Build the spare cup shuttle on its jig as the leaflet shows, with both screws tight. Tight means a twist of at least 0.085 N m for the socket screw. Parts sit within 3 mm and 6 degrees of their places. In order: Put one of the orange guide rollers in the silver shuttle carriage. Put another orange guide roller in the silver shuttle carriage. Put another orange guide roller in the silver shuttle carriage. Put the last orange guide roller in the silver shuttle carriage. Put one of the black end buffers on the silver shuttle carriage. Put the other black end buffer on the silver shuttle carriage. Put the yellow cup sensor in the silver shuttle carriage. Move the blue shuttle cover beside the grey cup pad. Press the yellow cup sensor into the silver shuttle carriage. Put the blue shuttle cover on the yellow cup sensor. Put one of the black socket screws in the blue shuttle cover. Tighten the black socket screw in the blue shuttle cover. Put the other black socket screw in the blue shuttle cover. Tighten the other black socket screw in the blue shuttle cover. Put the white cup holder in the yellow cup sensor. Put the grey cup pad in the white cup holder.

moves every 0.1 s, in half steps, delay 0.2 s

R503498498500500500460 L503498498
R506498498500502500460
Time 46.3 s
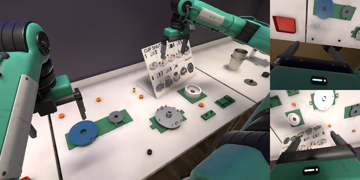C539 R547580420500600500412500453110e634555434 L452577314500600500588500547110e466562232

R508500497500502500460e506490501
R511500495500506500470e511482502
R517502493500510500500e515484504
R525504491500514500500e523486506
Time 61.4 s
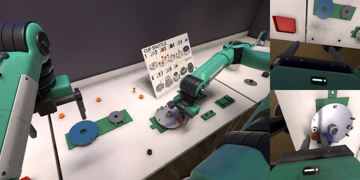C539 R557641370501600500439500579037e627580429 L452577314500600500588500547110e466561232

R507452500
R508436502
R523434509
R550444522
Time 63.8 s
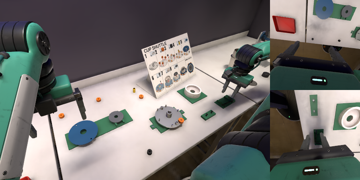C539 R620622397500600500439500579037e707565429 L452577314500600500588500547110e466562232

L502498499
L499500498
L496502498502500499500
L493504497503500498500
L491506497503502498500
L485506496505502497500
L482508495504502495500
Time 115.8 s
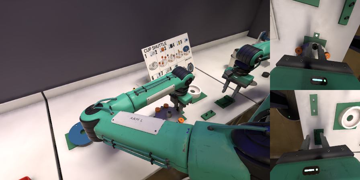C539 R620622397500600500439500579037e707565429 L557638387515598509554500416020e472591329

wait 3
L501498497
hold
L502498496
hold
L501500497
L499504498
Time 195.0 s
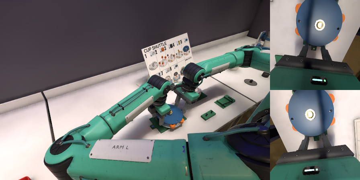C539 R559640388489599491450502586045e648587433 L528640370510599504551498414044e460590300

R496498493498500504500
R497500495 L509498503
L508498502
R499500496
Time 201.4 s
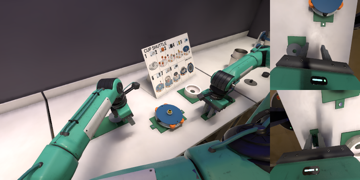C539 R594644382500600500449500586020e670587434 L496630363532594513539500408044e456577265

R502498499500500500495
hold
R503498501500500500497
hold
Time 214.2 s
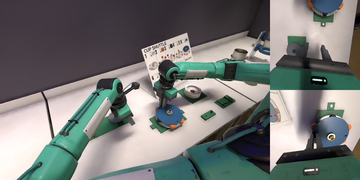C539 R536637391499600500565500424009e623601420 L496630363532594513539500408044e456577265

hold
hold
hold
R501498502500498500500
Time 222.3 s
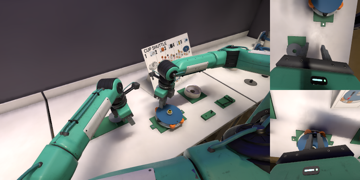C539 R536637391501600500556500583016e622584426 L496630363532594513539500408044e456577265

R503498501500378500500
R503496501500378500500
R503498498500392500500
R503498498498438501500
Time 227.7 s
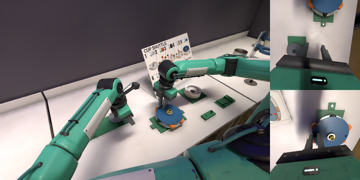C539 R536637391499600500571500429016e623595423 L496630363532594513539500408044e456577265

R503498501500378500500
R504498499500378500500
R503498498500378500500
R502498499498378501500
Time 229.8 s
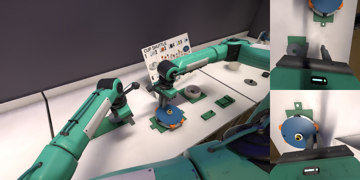C539 R536637391501600500436501577011e621575428 L496630363532594513539500408044e456576265

hold
R502498499500500500500
hold
hold
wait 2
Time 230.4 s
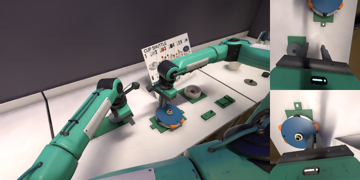C539 R536637391501600501436500577009e621575428 L496630363532594513539500408044e456576265

R502498499500510500500
R502498499500540500500
R503498498498568501500
R504498499498580501500
R504498499500580500500
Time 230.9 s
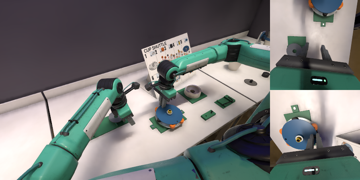C539 R536637391501600500452500588009e621576428 L496630363532594513539500408044e456577265

R503498501500580500500
R502498499500580500500
R502498499500582500500
R502498499501582502500
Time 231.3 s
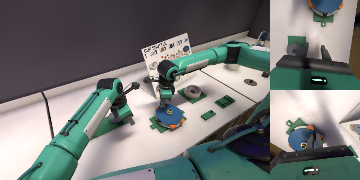C539 R536637391501600499510501600009e622579428 L496630363532594513539500408044e456576265

R503498501501582502500
R503498501500580500500
R503498501500580500500
R503498501500580500500
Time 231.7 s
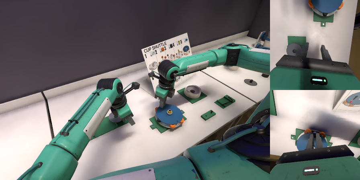C539 R536637391500600499564501577009e623582427 L496630363532594513539500408044e456576265

R503498501500582500500
R502498499500582500500
R502498499500580500500
R502498499500580500500
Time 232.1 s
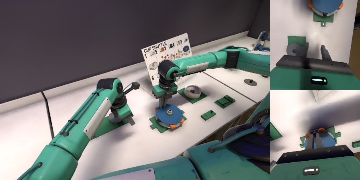C539 R536637391500600499594501534009e623585426 L496630363532594513539500408044e456577265

R503498501500582500500
R503498501500582500500
R504498499500582500500
R504498499500580500500
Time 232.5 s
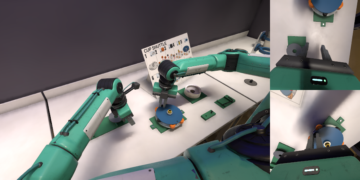C539 R536637391499600499595501468009e623589425 L496630363532594513539500408044e456577265

R504498499500570500500
R504498499500542500500
hold
hold
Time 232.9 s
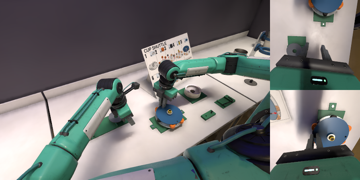C539 R536637391499600500565501424009e624593424 L496630363532594513539500408044e456577265

R503498501500500500507
hold
R503498498
hold
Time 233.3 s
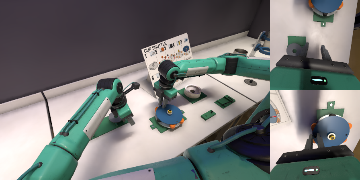C539 R536637391499600500563501422016e624594423 L496630363532594513539500408044e456577265

hold
hold
hold
R502498499500484500500
R502498499500440500500
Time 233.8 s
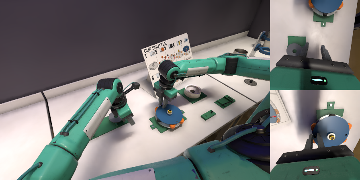C539 R536637391499600500563501422016e624594423 L496630363532594513539500408044e456577265

R502498499500400500500
R503498501500382500500
R503498501500378500500
R504498499500378500500
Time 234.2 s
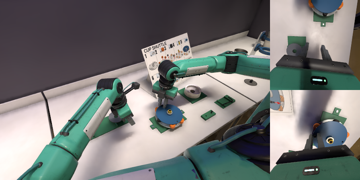C539 R536637391499600499583500444016e623591424 L496630363532594513539500408044e456577265

R503498498498378501500
R503498498498378501500
R503498501500378500500
R503496501501378502500
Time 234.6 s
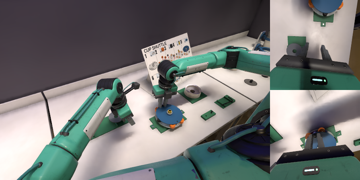C539 R536637391500600499596500529016e623585426 L496630363532594513539500408044e456577265

R504498499500378500500
R503498498500378500500
R502498499500378500500
R502498499500378500500
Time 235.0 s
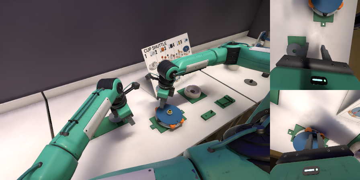C539 R537637391501600499527500596016e622579427 L496630363532594513539500408044e456577265

R503498501500392500500
R504498499500438500500
R503496501498478501500
R502498499
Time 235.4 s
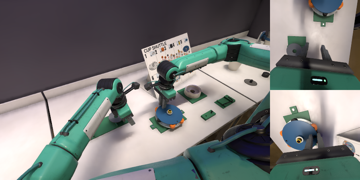C539 R536637391502600501444500583016e621575428 L496630363532594513539500408044e456576265

hold
hold
R502498499500502500496
hold
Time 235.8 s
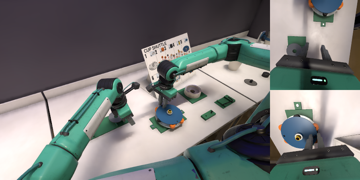C539 R536637391501600500436501577016e621575428 L496630363532594513539500408044e456576265

R503498498500500500497
R503498498500500500497
R503498501500500500497
hold
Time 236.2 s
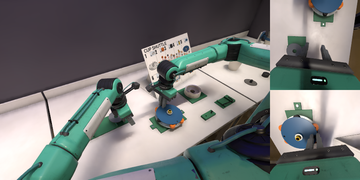C539 R536637391501600500437501578010e621575428 L496630363532594513539500408044e456576265

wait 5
R502498499501504502500
R502498499501518502500
R502498499500522500500
hold
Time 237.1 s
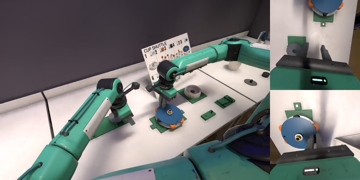C539 R536637391501600500439500579009e621575428 L496630363532594513539500408044e456577265

hold
R503498498500500500507
hold
hold
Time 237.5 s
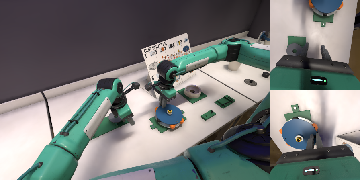C539 R536637391502600500446501584009e621575428 L496630363532594513539500408044e456577265

R503498501
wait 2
R502498499501500502496
hold
R503498498500500500497
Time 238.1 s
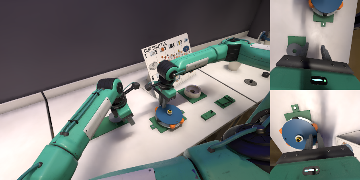C539 R536637391502600500446501584015e621575428 L496630363532594513539500408044e456576265

hold
R504498499500500500497
hold
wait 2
R502498499
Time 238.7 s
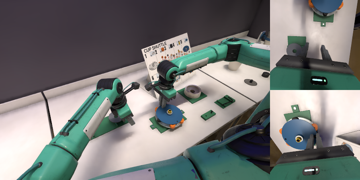C539 R536637391501600500446500584009e621575428 L496630363532594513539500408044e456576265

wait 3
R503498501500504500500
R503498501500516500500
R504498499500526500500
R504498499500530500500
R502498499500532500500
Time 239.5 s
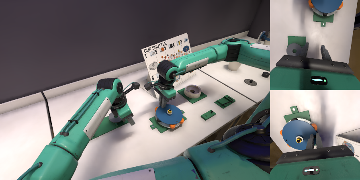C539 R536637391501600500452501588009e621575428 L496630363532594513539500408044e456576265

R502498499502532499500
R502498499503532501500
R502498499501530502500
R504498499500530500500
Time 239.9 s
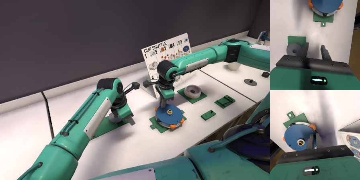C539 R536637391502600500474500596009e621576428 L496630363532594513539500408044e456577265

R504498499500532500500
R502498499500532500500
R502498499501530502500
R502498499501530502500
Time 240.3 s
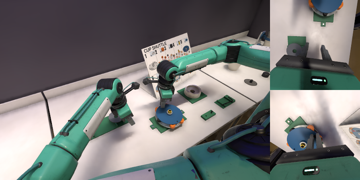C539 R536637391502600500497500600009e621577427 L496630363532594513539500408044e456577265

R502498499500532500500
R502498499500532500500
R502498499501530502500
R504498499501532502500
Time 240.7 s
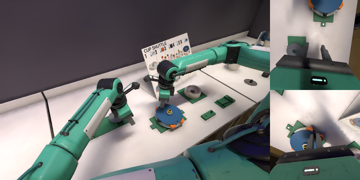C539 R536637391502600500520500598009e621578427 L496630363532594513539500408044e456577265

R504498499500532500500
R502498499500528500500
R502498499
hold
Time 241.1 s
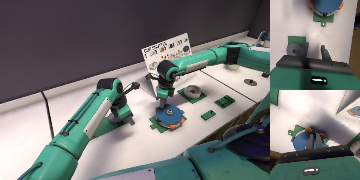C539 R536637391501600500539499592009e622580427 L496630363532594513539500408044e456577265

R502498499500500500500
hold
R503498501500510500500
R503498501503538501500
R503498501503564501500
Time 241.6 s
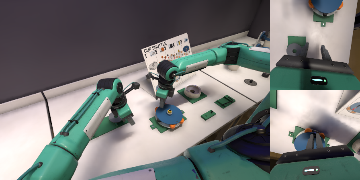C539 R536637391501600500546499589009e621580427 L496630363532594513539500408044e456576265

R502498499501576502500
R502498499500578500500
R504498499500576500500
R504498499503576501500
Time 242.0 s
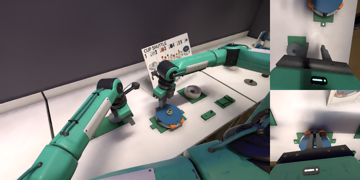C539 R536637391501600500581499559009e622582427 L496630363532594513539500408044e456577265

R503498501503578501500
R502498499501578502500
R502498499500576500500
R502498499500576500500
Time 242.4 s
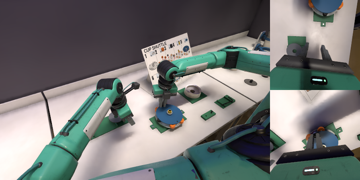C539 R536637391501600501600499506009e622585426 L496630363532594513539500408044e456577265

R502498499503576501500
R504498499503576501500
R504498499500576500500
R503498498500554500500
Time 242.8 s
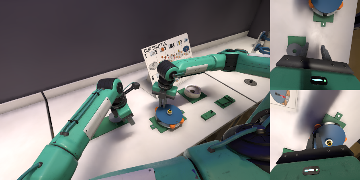C539 R536637391501600501591499458009e622589425 L496630363532594513539500408044e456577265

R503498498500524500500
hold
hold
R502498499500500500507
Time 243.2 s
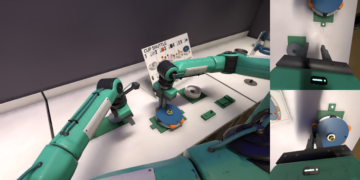C539 R536637391501600500568499427009e622591424 L496630363532594513539500408044e456576265

hold
hold
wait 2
R504498499500486500500
R504498499500440500500
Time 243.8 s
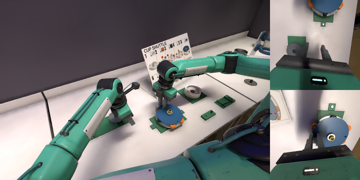C539 R536637391502600500568499427016e622591424 L496630363532594513539500408044e456576265

R502498499498398501500
R502498499498382501500
R503498501497378499500
R503498501499378498500
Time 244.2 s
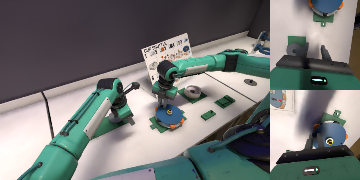C539 R536637391502600500586499449016e622589425 L496630363532594513539500408044e456576265

R502498499498378501500
R503498498498378501500
R503496498497378499500
R502498499499378498500
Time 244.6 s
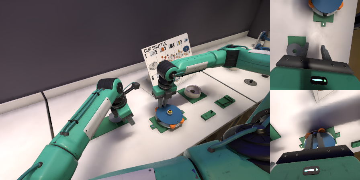C539 R536637391502600500594498535016e622583426 L496630363532594513539500408044e456577265

R502498499498378501500
R504498499498378501500
R503496501497378499500
R502498499497378499500
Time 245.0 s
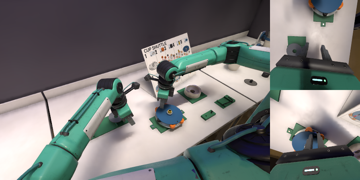C539 R536637391502600501531499595016e621578427 L496630363532594513539500408044e456576265

R502500499498394501500
R503498501500438500500
R503498501500480500500
R503498498
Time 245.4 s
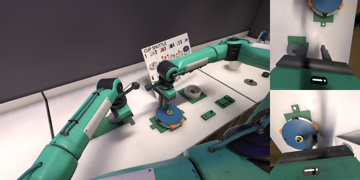C539 R536637391501600500439500579016e621574428 L496630363532594513539500408044e456577265

hold
R503498498500500500500
hold
hold
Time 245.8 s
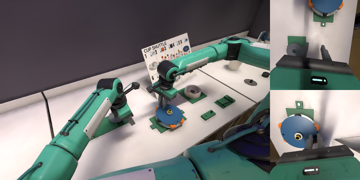C539 R536637391501600501432501573016e621574428 L496630363532594513539500408044e456576265

R502498499500500500496
hold
R503498501500500500497
hold
R503498501500500500497
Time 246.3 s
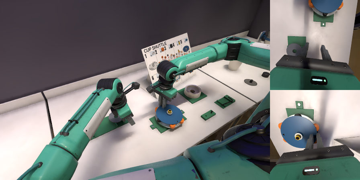C539 R536637391502600501432501573010e621574428 L496630363532594513539500408044e456576265

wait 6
R503498498501510502500
R502498499501540502500
R502498499500568500500
R502498499500580500500
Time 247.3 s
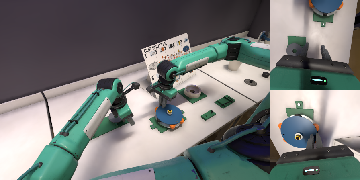C539 R536637391501600501434500575009e621574428 L496630363532594513539500408044e456577265

R503498501503580501500
R504498499503580501500
R504498499503580501500
R503498498500582500500
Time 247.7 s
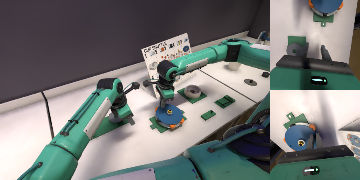C539 R536637391502600500482500598009e621576428 L496630363532594513539500408044e456577265

R503498498501582502500
R502498499503580501500
R503498501502580499500
R502498499500580500500
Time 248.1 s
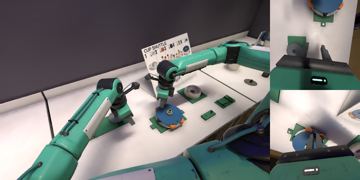C539 R536637391501600500540499592009e621579427 L496630363532594513539500408044e456576265

R502498499501582502500
R504498499503582501500
R504498499503582501500
R502498499501580502500
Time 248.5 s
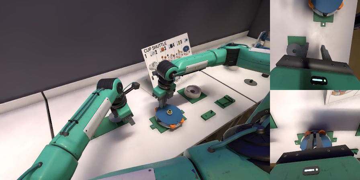C539 R536637391502600500580499559009e622582427 L496630363532594513539500408044e456576265

R502498499500580500500
R503498498500580500500
R503498498503582501500
R503498498503582501500
